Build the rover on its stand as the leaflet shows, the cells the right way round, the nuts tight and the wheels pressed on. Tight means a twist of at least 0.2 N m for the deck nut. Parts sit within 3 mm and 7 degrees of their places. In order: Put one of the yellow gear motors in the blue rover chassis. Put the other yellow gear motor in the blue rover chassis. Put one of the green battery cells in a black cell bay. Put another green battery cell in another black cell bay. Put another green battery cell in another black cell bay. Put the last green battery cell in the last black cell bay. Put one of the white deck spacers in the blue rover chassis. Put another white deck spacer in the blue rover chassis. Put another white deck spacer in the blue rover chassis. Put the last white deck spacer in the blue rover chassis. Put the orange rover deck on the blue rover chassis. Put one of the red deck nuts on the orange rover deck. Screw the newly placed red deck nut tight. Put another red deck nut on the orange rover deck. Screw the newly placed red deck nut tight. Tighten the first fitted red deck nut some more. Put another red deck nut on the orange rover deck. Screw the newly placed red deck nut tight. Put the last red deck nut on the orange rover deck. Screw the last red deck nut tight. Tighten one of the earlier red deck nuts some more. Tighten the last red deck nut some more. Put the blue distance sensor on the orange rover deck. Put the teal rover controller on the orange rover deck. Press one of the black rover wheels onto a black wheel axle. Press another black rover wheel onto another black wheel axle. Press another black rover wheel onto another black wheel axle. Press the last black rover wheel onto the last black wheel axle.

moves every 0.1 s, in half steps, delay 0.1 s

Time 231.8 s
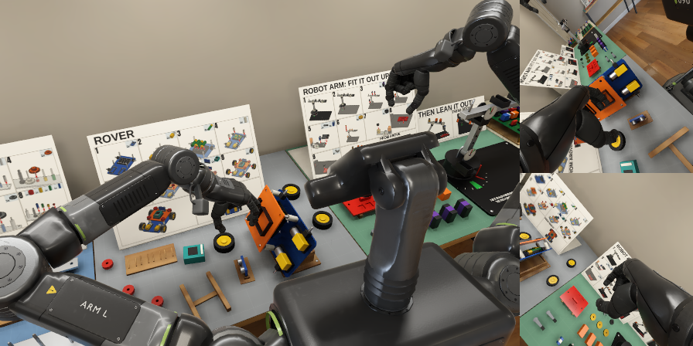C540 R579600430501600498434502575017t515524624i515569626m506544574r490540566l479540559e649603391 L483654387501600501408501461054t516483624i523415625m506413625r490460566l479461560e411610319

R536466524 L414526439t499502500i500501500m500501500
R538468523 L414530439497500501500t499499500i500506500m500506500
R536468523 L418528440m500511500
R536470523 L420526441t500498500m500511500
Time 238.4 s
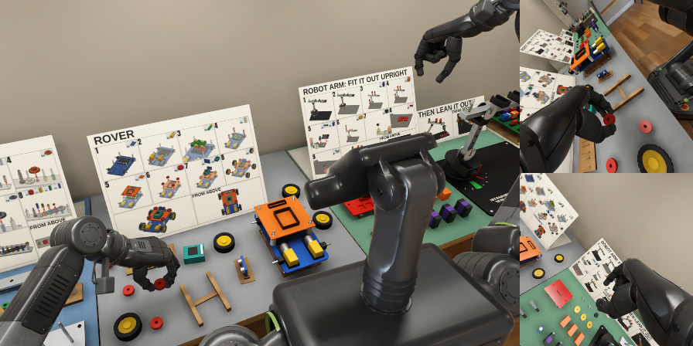C540 R595587441501600499433501574017t515524624i515569626m506544574r490540566l479540559e646599391 L446670362501600500413501451018t515472625i524440626m506438625r490458557l479459552e410634278

L537462521500462500500r500499499
L536472523500458500500
L538476523500458500500
L540476524501458498500
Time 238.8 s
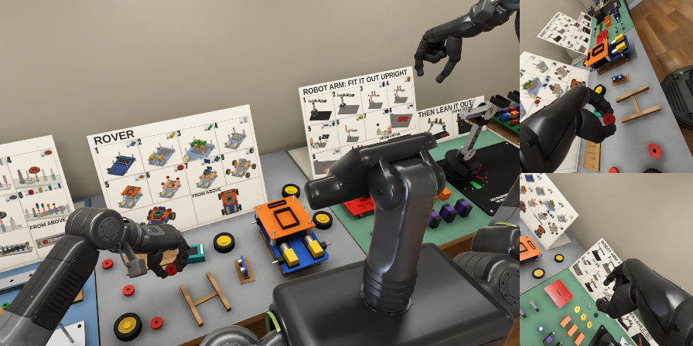C540 R595588441501600499433501574017t515524624i515569626m506544574r490540566l479540559e646599391 L452664367500600500429500430018t515472625i524440626m506438625r490458556l479458551e410632280

L541476527503458499500
L541478527500456500500e494474532
L542478525500458500500
Re501498496 L543480523500458500500e493460545
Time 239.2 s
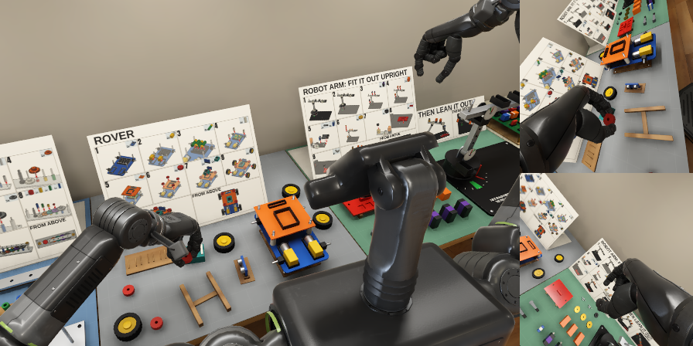C540 R595587441501600499433501574017t515524624i515569626m506544574r490540566l479540559e646599391 L460659372500600500451500413018t515472625i524440626m506438625r490458556l479458551e409629285

L543482521500458500500
L542478525500456500500
L542476525501456498500
L538478523501456498500
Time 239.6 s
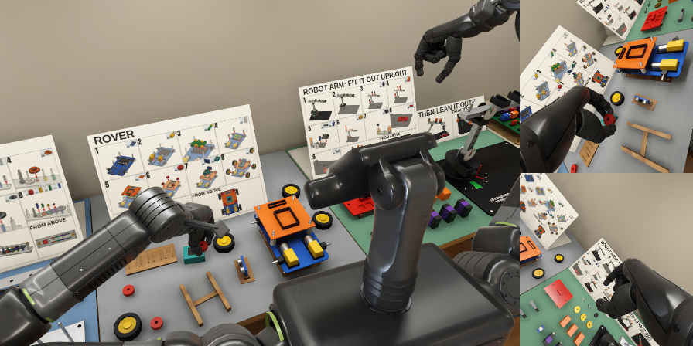C540 R595588441501600499433501574017t515524624i515569626m506544574r490540566l479540559e647598390 L468656377500600500478500402018t515472625i524440626m506438625r490458556l479458551e408621295

L537480521500458500500
L538482519500458500500
L538490517500458500500t502487496
L537496514502456501500
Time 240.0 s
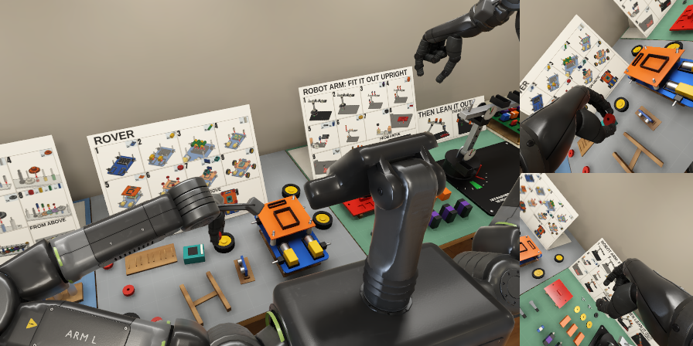C540 R595588441501600499433501574017t515524624i515569626m506544574r490540566l479540559e647598390 L475652381500600501506501400018t515472625i524440626m506438625r490458556l479458551e410609309

L538500513500456500500e544434581
L538502513500458500500
L526502510500470500500
hold
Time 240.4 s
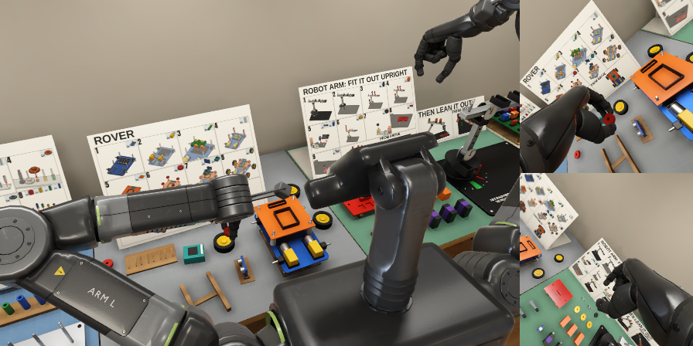C540 R595588441501600499433501574017t515524624i515569626m506544574r490540566l479540559e647598390 L483653384499600501534501406017t516471624i524440626m506438625r490458556l479458551e418597325

L501498498
hold
hold
hold
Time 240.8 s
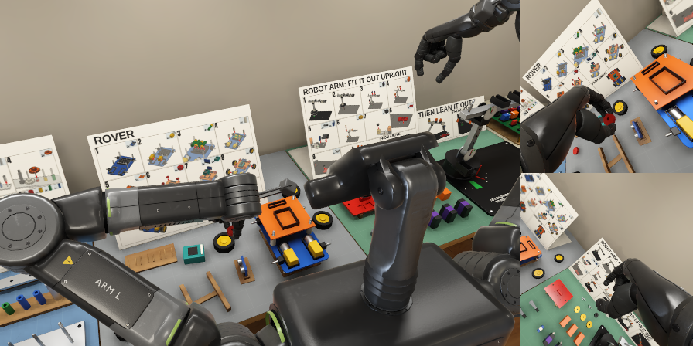C540 R595588441501600499433501574017t515524624i515569626m506544574r490540566l479540559e647598390 L483653384500600501537501407017t516471624i524440626m506438625r490458556l479458551e421595329

L515500506500484500500
R499498497 L528502511500468500500
L540502513500458500500
L538502513500458500500
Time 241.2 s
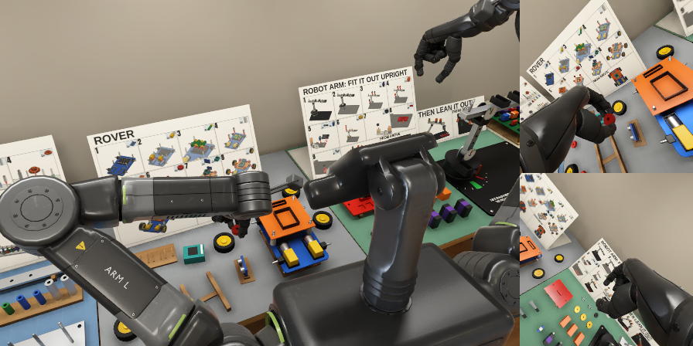C540 R595588441501600499433501574017t515524624i515569626m506544574r490540566l479540559e647598390 L487653386500600501549501413017t516471624i524440626m506438625r490458556l479458551e425591334

L537502514500458500500e572464562
L535504514500458500500
L534502513500458500500
L532504512500458500500
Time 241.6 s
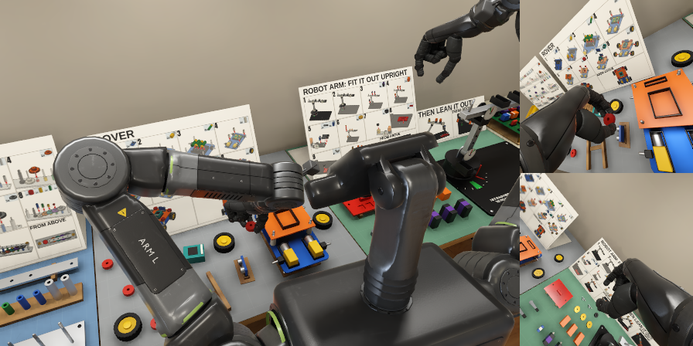C540 R595588441501600499433501574017t515524624i515569626m506544574r490540566l479540559e647599390 L494654389499600500572501431017t516471624i524440626m506438625r490458556l479458551e439585347

L534504513501458498500
L536504512501458498500
L536502512500458500500
L535504509500460500500
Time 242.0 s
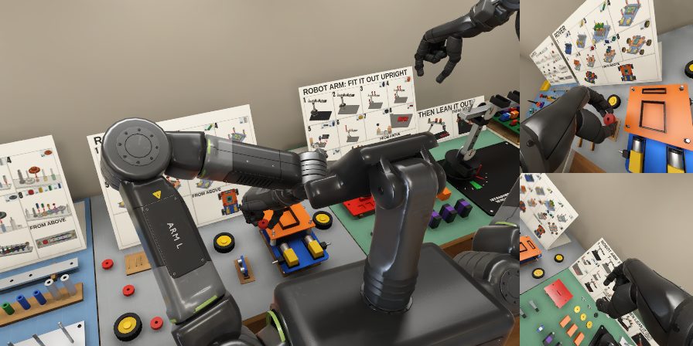C540 R595588441501600499433501574017t515524624i515569626m506544574r490540566l479540559e646598390 L501655392500600500589500454017t516471624i524440626m506438625r490458556l479458551e452582356

L529506509500464500500
L519508505500472500500
L510508502500478500500
L503510499500484500500
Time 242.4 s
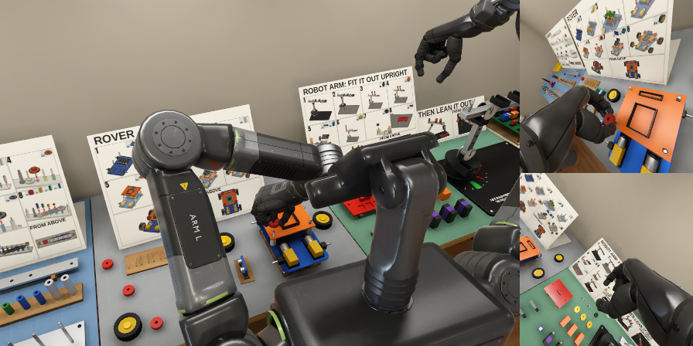C540 R595588441501600499433501574017t515524624i515569626m506544574r490540566l479540559e646598390 L506657394499600500597501475017t516471624i524440626m506438625r490458556l479458551e462583362

L497512497500486500500
L496512499501488498500
L497510497501490498500
L499504497500494500500t500488497
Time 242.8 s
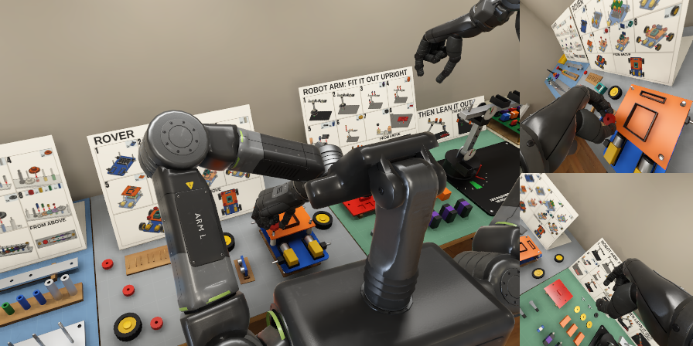C540 R595588441501600499433501574017t515524624i515569626m506544574r490540566l479540559e646598390 L506659393500600500599500484017t516471624i524440626m506438625r490458556l479458551e464584364

hold
L499498497500498500500
Le505494498
hold
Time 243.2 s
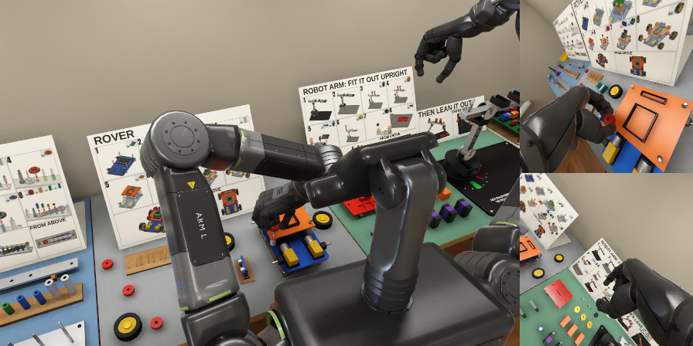C540 R595588441501600499433501574017t515524624i515569626m506544574r490540566l479540559e646598390 L506660393500600500599500487018t516471624i524440626m506438625r490458556l479458551e464584364

hold
hold
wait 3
L497498497
hold
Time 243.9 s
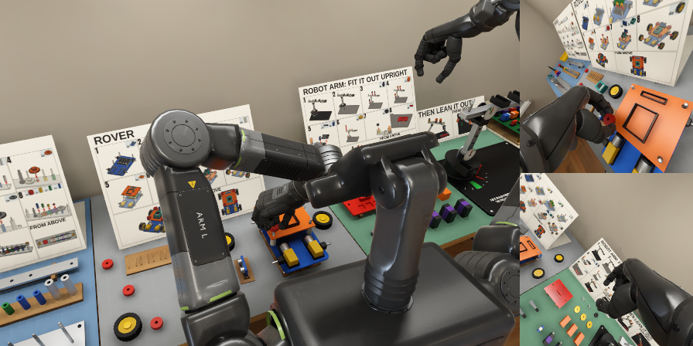C540 R595588441501600499433501574017t515524624i515569626m506544574r490540566l479540559e647598390 L506660393500600500599500487018t516471624i524440626m506438625r490458556l479458551e465584364

L497498497
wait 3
L499500497
L500502496
L500504494
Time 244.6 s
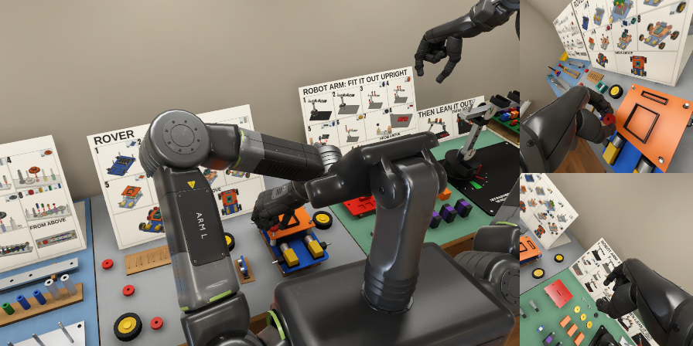C540 R595588441501600499433501574017t515524624i515569626m506544574r490540566l479540559e647598390 L506660393500600500599500487018t516471624i524440626m506438625r490458556l479458551e465584364

L500502496
L499502497
L498502499
hold
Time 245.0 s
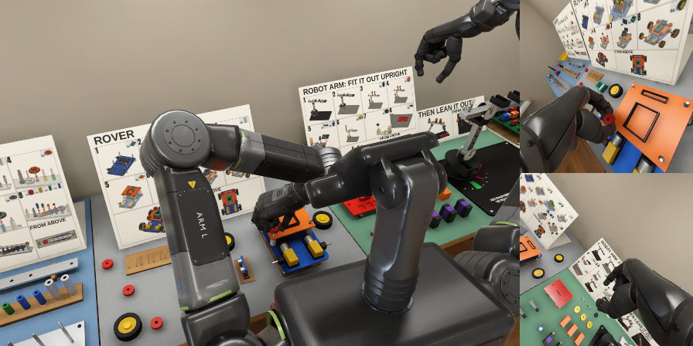C540 R595588441501600499433501574017t515524624i515569626m506544574r490540566l479540559e647598390 L506661393500600500599500487018t516471624i524440626m506438625r490458556l479458551e465584364

L499502497
L499502497
L499502497
L500502500
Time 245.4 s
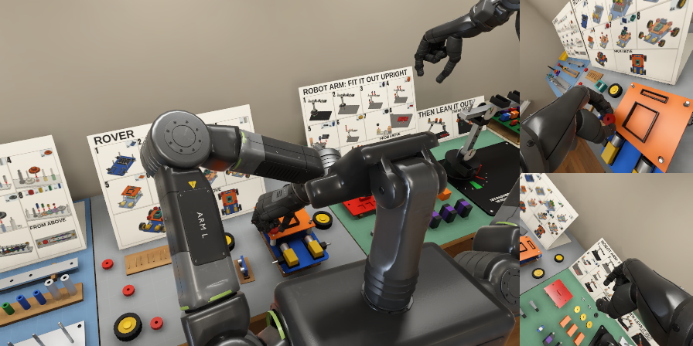C540 R595588441501600499433501574017t515524624i515569626m506544574r490540566l479540559e647598390 L506662393500600500599500487018t516471624i524440626m506438625r490458556l479458551e465584365

hold
L499500497
L497498497
hold
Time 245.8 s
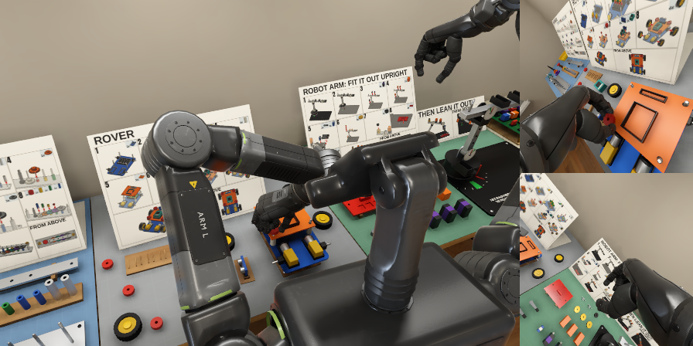C540 R595588441501600499433501574017t515524624i515569626m506544574r490540566l479540559e647598390 L506662393500600500599500487018t515471624i524440626m506438625r490458556l479458551e465585365

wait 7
L499500497
hold
L499502497t502488497
L499502497
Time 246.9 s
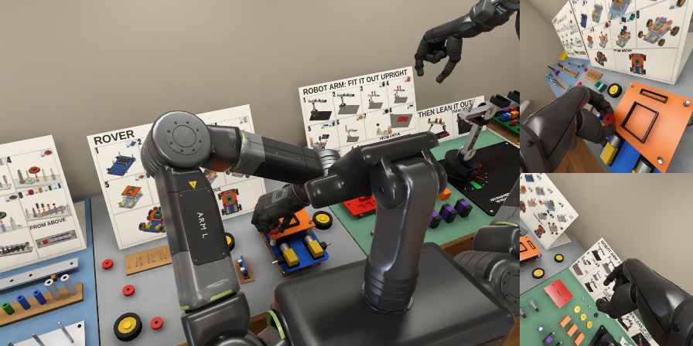C540 R595588441501600499433501574017t515524624i515569626m506544574r490540566l479540559e647598390 L506662393500600500599500487018t515471624i524440626m506438625r490458556l479458551e465585365

L499502497
L501502498
hold
L499500497
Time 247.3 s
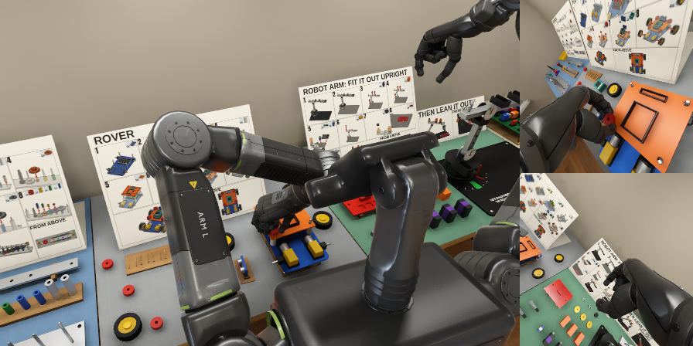C540 R595588441501600499433501574017t515524624i515569626m506544574r490540566l479540559e647598390 L506663393500600500599500487018t516471624i524440626m506438625r490458556l479458551e465585365

hold
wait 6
L499498497500510500500
L499498497500522500500
L498498499502538501500
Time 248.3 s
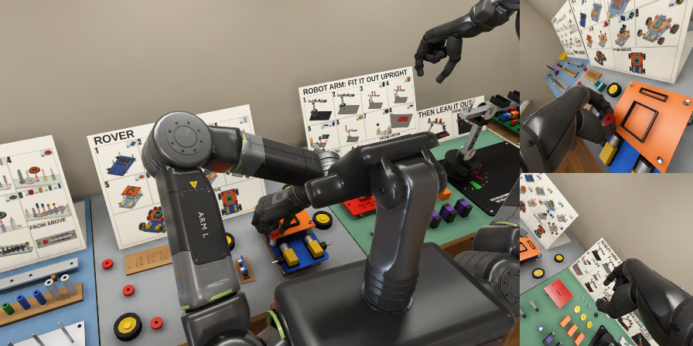C540 R595588441501600499433501574017t515524624i515569626m506544574r490540566l479540559e647598390 L506663393500600500599500485018t516471624i524440626m506438625r490458556l479458551e465585365

L498498499503548499500t499489497i499506498m500505498
L498498499500560500500t499491498i499505499m500504498
L498498499500570500500
L498498499500576500500t499491498e448502474
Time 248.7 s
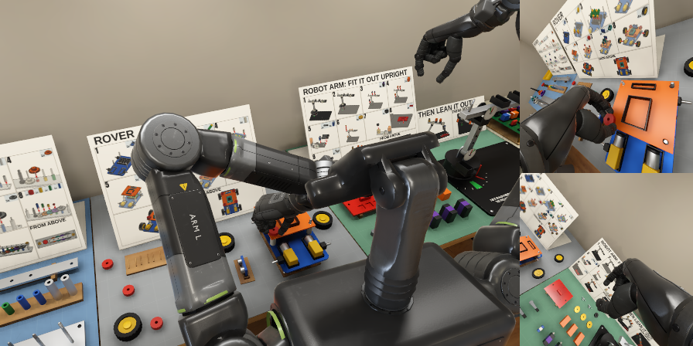C540 R595588441501600499433501574017t515524624i515569626m506544574r490540566l479540559e647598390 L506663393500600500590500456018t517472624i524440626m506439625r490458556l479458551e460585363

L499498497501576498500
L499498497500576500500
L499498497502576501500
L499498497502576501500e430524460
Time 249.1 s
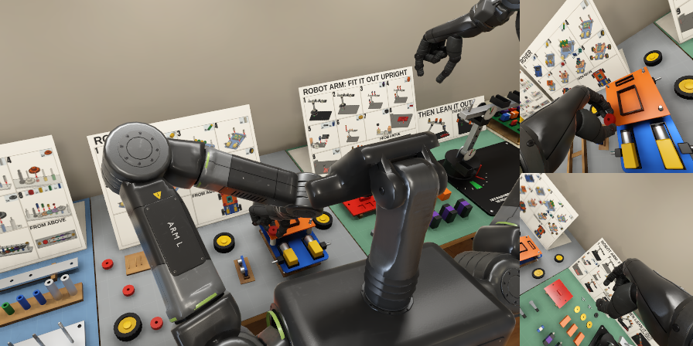C540 R595588441501600499433501574017t515524624i515569626m506544574r490540566l479540559e647598390 L506663394500600500556500417018t516472625i524440626m506439625r490458556l479458551e449587358

L499498497500576500500t499489497i499505498
L499498497500576500500t499488497
L499498497501578498500t499487496i499506497m500505498e431538452
L499498497501576498500i499506498
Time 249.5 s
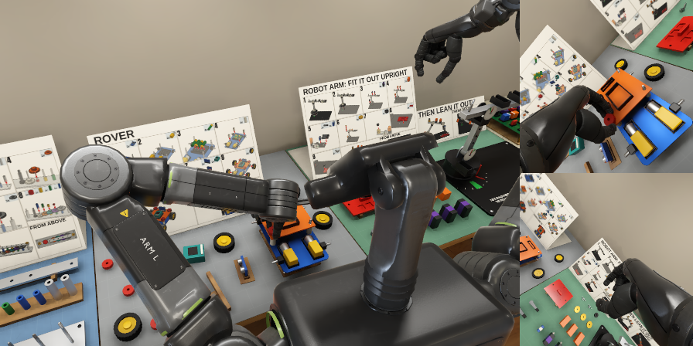C540 R595588441501600499433501574017t515524624i515569626m506544574r490540566l479540559e646599390 L507663394499600500508500400018t516472624i524440626m506439625r490458556l479458551e435593350

L499496497500576500500
L499498497500576500500
L499496497501578498500
L499496497501576498500
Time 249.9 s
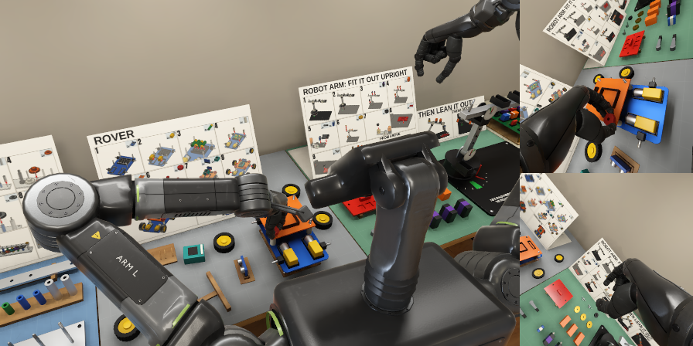C540 R595588441501600499433501574017t515524624i515569626m506544574r490540566l479540559e647598390 L507663394499600501457500410017t516471624i524439626m506438625r490458556l479458551e424600342

L499496497501576498500
L499498497500576500500
L499498497498578499500
L499496497500578500500e504542529
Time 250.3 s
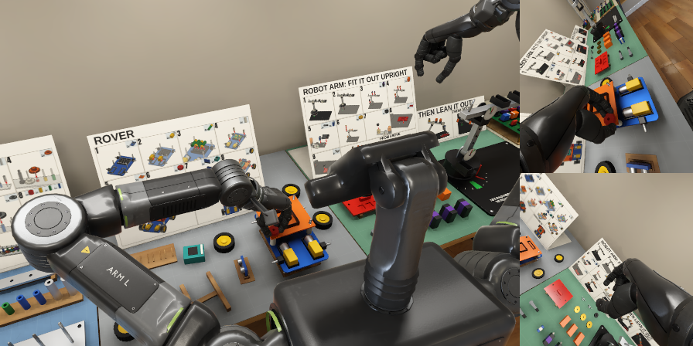C540 R595588441501600499433501574017t515524624i515569626m506544574r490540566l479540559e647598390 L508663394500600501422501437017t516471624i524439626m507438625r490458556l479458551e420608340

L500496496500578500500
L500496496500578500500
L500496496500578500500
L500498496500578500500e534524552
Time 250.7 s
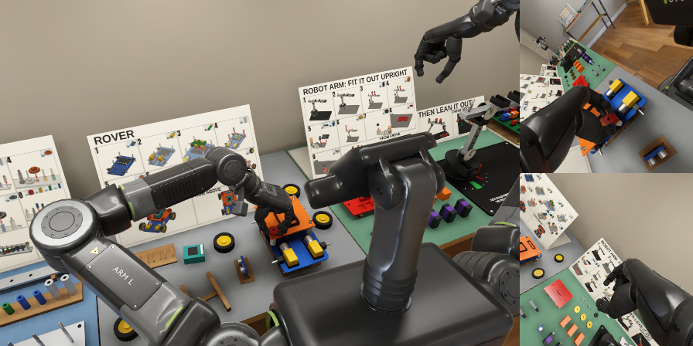C540 R595588441501600499433501574017t515524624i515569626m506544574r490540566l479540559e647599390 L508663393500600501400501491017t516471624i524439626m507438625r490458556l479458551e421616347

Re498502506 L499498497500578500500
L501496498500576500500
L499498497500576500500e547512555
L499496497502578501500
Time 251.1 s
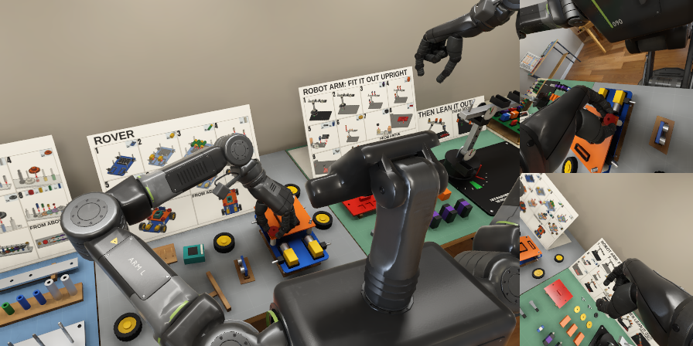C540 R595587441501600499433501574017t515524624i515569626m506544574r490540566l479540559e647599391 L508663393501600500407501536017t516471624i524439626m507438625r490458556l479458551e428621356

L499498497501578503500
L499498497501578503500e556502549
L499498497499576502500
L496498499500568500500
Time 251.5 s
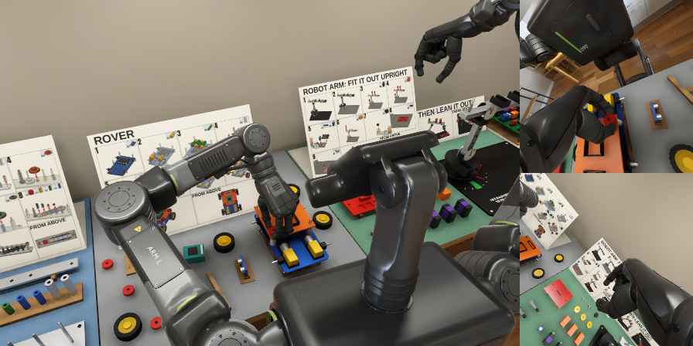C540 R595588441501600499433501574017t515524624i515569626m506544574r490540566l479540559e646599391 L508663392501600500442501582017t516471624i524440626m507438625r490458556l479458551e438622366

L496498499502558501500e541496527
L497498497502544501500
L497498497501532503500t499490498m500505498e524482511
Lt499491498i498506498m500504498
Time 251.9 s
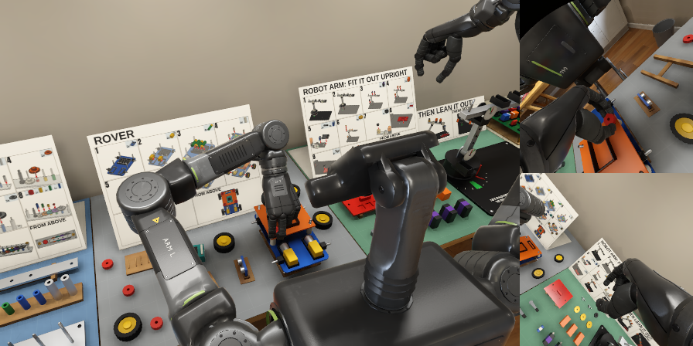C540 R595587441501600499433501574017t515524624i515569626m506544574r490540566l479540559e646599391 L507663392501600500479500598017t516471624i524440626m507438625r490458556l479458551e446622371

L499498497502506501500t499491498i499505499m500503499
hold
Lt500491498
L499498497
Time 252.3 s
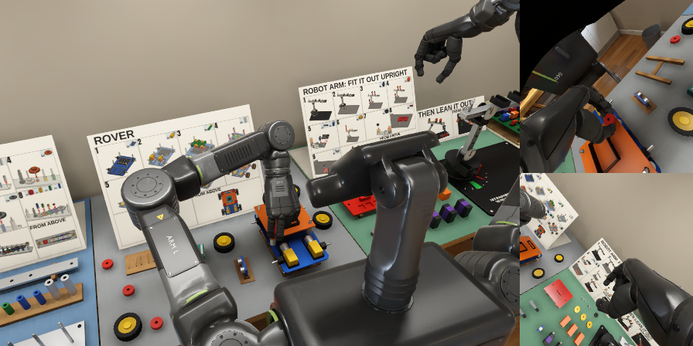C540 R595588441501600499433501574017t515524624i515569626m506544574r490540566l479540559e646599391 L507663392501600500487500599018t515472624i524440626m507438625r490458556l479458551e447620372

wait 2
Lt500495499i499502499m500502499
Lt500500499i500501500m500501500
Lt500501500i500499500m500499500
Lt500502500i500498500m500498500
Lt500502500i500497500m500497500
Lt500502500i500497500m500497500
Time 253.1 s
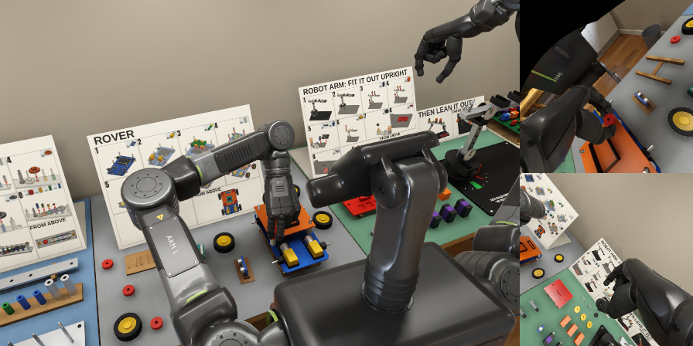C540 R595588441501600499433501574017t515524624i515569626m506544574r490540566l479540559e646599391 L507663392500600500487500599022t515474624i524438626m507436625r490458556l479458551e447620372

Lt500507500i500489500m500492500r500500503l500501501
Li500489499m500491500r500501504l500502505
Lt500504500i499492499r500503504l500501504
Lr500501505l500501503
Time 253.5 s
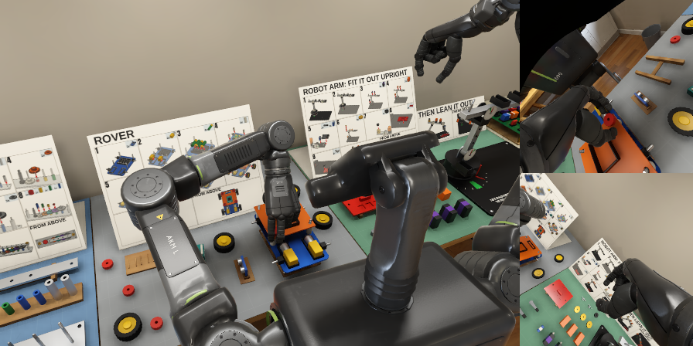C540 R595588441501600499433501574017t515524624i515569626m506544574r490540566l479540559e646599391 L507663392500600500487500599035t515479624i524429626m507429625r490458558l478459553e447620372

Ll500500502
Lr500500504
Lr500500502l500500502
Lr500500502
L498496499500496500500r500500502l500500502
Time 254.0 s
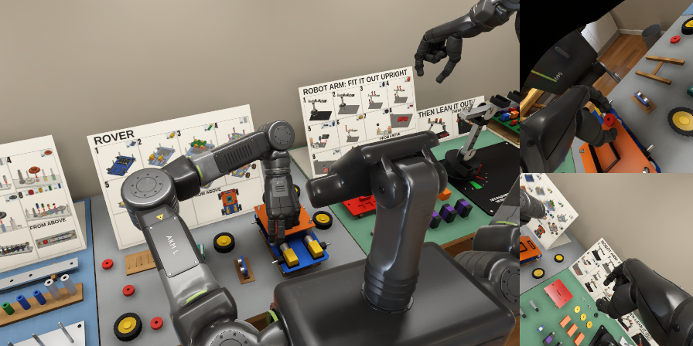C540 R595588441501600499433501574017t515524624i515569626m506544574r490540566l479540559e646599391 L507663392500600500487500599039t515480624i523426625m507426625r490460564l478460557e447620372

L498496499500488500500
L498496499500476500500l501500501
L499496497500462500500l501501501
L499494497500448500500e468494477
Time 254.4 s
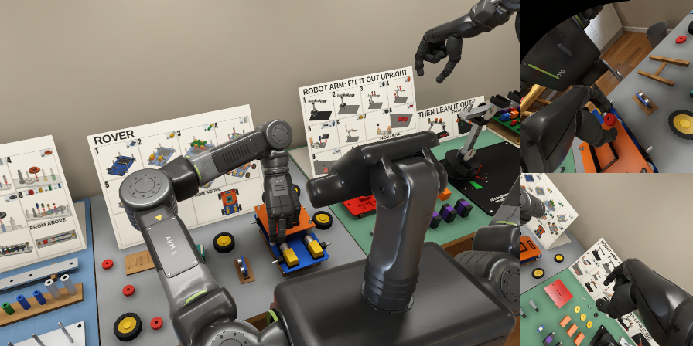C540 R595588441501600499433501574017t515524624i515569626m506544574r490540566l479540559e646599391 L507663392500600500479500598039t515480624i523426625m507426625r490460566l478460559e446620371

L501490498500434500500
L500488500500418500500e447488458
L501488498501406498500
L501490498501400498500e435486436
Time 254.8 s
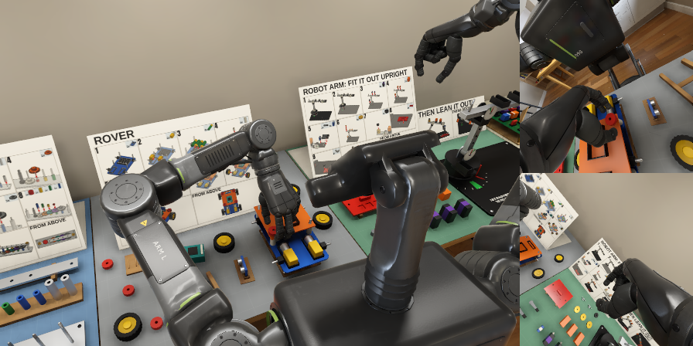C540 R595588441501600499433501574017t515524624i515569626m506544574r490540566l479540559e646599391 L508662393500600500440500580039t515480624i523426625m507426625r490460566l479461559e438619366

L499492497501398498500
L500496496501398498500e445474427
L499498497501398498500
L500498500501398498500e464456432
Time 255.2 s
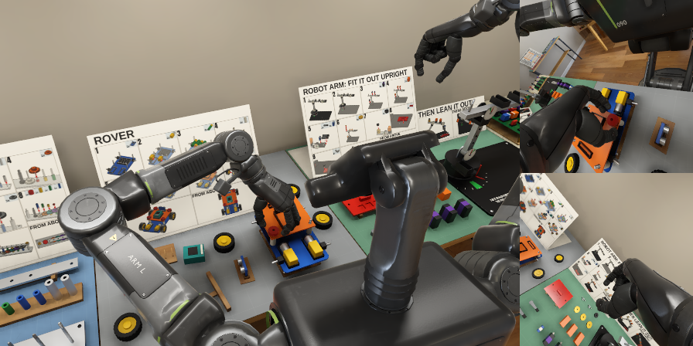C540 R595588441501600499433501574017t515524624i515569626m506544574r490540566l479540559e647599391 L508661393500600500403500524039t515480624i523426625m507426625r490460566l479461559e426616353

L500500500501400498500
L501498498503404499500e495426447
L500496496502412501500
L500496496500418500500e525414469
